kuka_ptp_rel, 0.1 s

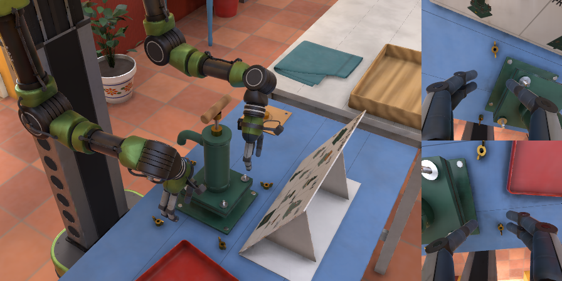R joints -3 -2 98 39 -94 97, 447 -136 851, -1 -1 -100, 0 -100 1, 49, tips 0 -33 145, 12 33 146, -12 33 146. L joints -3 5 92 40 -81 106, 520 122 860, 4 -3 -100, 25 -97 4, 50, tips 0 34 145, 12 -33 147, -12 -33 147. Torso joints 710. Base. Camera 953 -738 1737, -43 64 -64, 84 55 -1

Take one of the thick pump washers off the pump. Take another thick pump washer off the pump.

R: PTP_REL {A1 -0.87, A2 3.00, A3 -2.59, A4 -0.06, A5 0.22, A6 0.93}
R: GRIP(49.6)
L: PTP_REL {A1 -0.26, A2 -2.72, A3 3.32, A4 1.17, A5 -1.81, A6 -1.51}
L: GRIP(50.7)
